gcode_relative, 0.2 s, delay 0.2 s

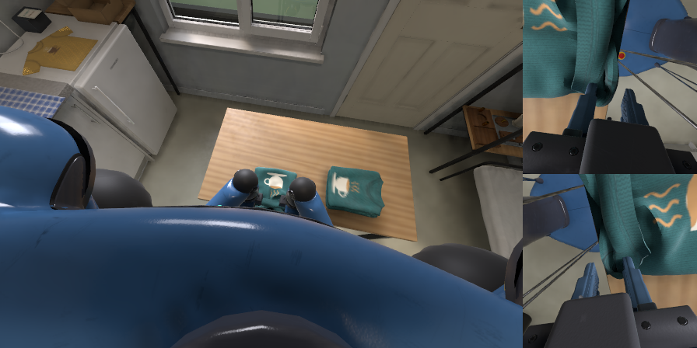R 239 -61 875, -10 5 -99, 99 2 -10, 34. L 230 82 874, -10 -6 -99, -99 -1 10, 34. Base. Camera 85 12 1620, 36 8 -93, 21 -98 0

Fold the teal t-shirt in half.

T1 G91 G1 X-15.8 Y0.4 Z-0.2 A0.0 B0.0 C0.0 S38.7
T2 G91 G1 X-12.2 Y0.0 Z-0.1 A0.1 B0.2 C0.1 S39.1
